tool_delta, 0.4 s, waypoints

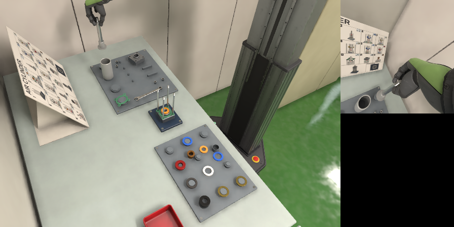R -274 621 990, -2 100 2, -92 -3 38, 7, tips 15 35 124, 24 58 125, 6 56 125, -10 43 55. Base. Camera 881, 2 77 64, 100 -3 0

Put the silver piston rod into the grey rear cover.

R551367458499501445493t500513496i498493498m500492496r500500500 B500500500
